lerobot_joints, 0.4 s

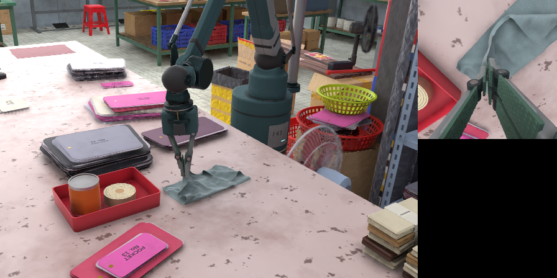R joints 62 35 136 5 92 -26, 430 -701 831, 6 8 -100, 59 80 10, 1. Torso joints 88. Camera 1521 -1387 1515, -74 53 -41, 57 82 3
{"j1.pos": 62.3, "j2.pos": 34.7, "j3.pos": 135.7, "j4.pos": 5.2, "j5.pos": 92.4, "j6.pos": -25.8, "grip.pos": 1, "t1.pos": 87.8}

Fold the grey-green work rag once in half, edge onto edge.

{"j1.pos": 69.6, "j2.pos": 36.0, "j3.pos": 137.4, "j4.pos": 17.5, "j5.pos": 90.6, "j6.pos": -3.9, "grip.pos": 0, "t1.pos": 87.7}
